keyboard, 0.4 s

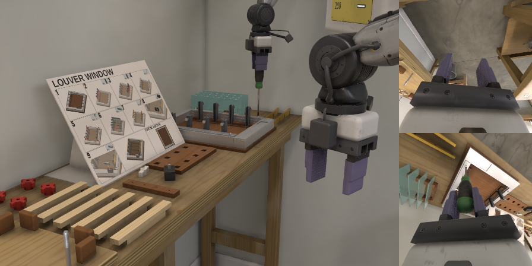R 209 224 1591, 1 100 0, 21 0 -98, 29. L 198 253 627, 0 100 -1, 66 0 -75, 52. Base. Camera 453, 0 28 96, 100 0 0

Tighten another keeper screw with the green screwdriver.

R> d2 f1 s1 e38 x28
